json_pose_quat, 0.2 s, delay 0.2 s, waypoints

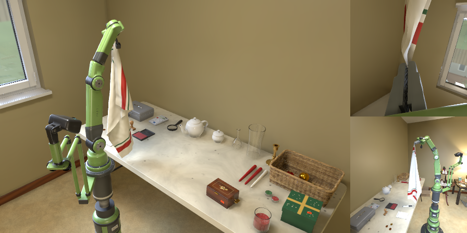R 79 340 836, -21 93 -29, -84 -33 -43, 2. Camera 363 -1301 1153, 3 89 -45, 100 -4 0
{"arm": {"position": [0.079, 0.340, 0.836], "rotation": [0.471, -0.727, 0.340, 0.367], "gripper": 0.002}}

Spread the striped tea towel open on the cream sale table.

{"arm": {"position": [0.086, 0.340, 0.829], "rotation": [0.470, -0.738, 0.345, 0.339], "gripper": 0.004}}
